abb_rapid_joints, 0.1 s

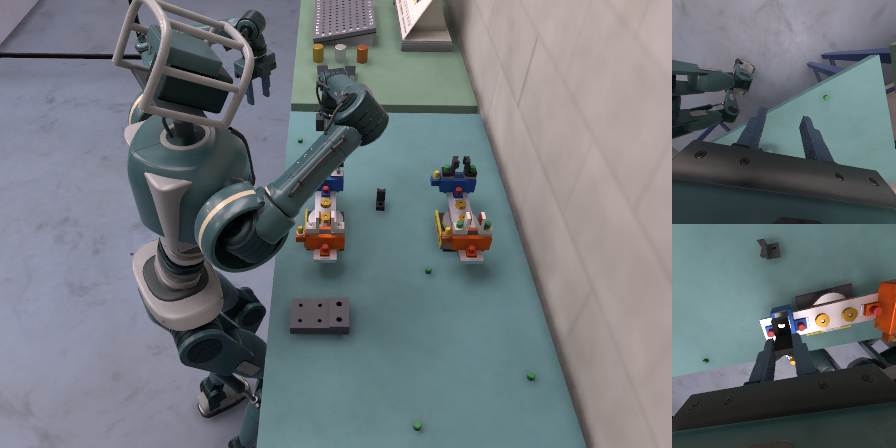R joints 124 0 -117 88 -52 70 103, 415 53 189, 0 0 -100, -52 -86 0, 23. L joints 101 79 -78 123 -75 108 -28, 337 335 230, 1 -1 -100, 96 27 0, 47. Torso joints 406. Base. Camera -212 -964 1110, 38 60 -70, 85 -52 2
T_ROB_R: MoveAbsJ [124.3,0.5,-116.6,87.7,-52.1,70.0,103.0], vmax, fine, tool0;
T_ROB_R: g_MoveTo 23.4;
T_ROB_L: MoveAbsJ [101.2,78.7,-77.9,122.8,-75.1,107.5,-27.6], vmax, fine, tool0;
T_ROB_L: g_MoveTo 46.8;
Set_torso [405.9];
Set_base [0.0,0.0,0.0];

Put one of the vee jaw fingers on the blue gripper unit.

T_ROB_R: MoveAbsJ [124.2,0.6,-116.7,88.1,-52.2,69.8,103.2], vmax, fine, tool0;
T_ROB_R: g_MoveTo 0.0;
Set_base [0.1,0.1,0.0];
